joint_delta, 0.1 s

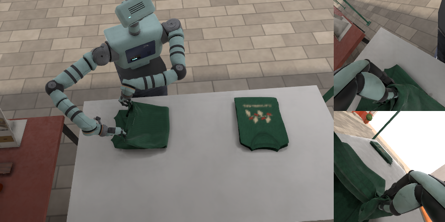R joints 52 87 -54 99 155 -47 -58, 505 -289 124, 14 29 -95, 41 85 33, 1, tips 14 27 105, 18 40 105, 7 41 107. L joints 95 3 -68 84 114 -93 11, 321 -187 126, 14 30 -95, 41 85 33, 0, tips 12 -30 106, 17 -43 106, 3 -43 104. Torso joints 214. Base. Camera 1087 -247 1284, -46 18 -87, 42 90 -4

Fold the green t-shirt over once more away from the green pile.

R440490548488518492464499t501525491i498486494m497490495 L500479484486483504506500t503475489i499517492m501505498 B500500500
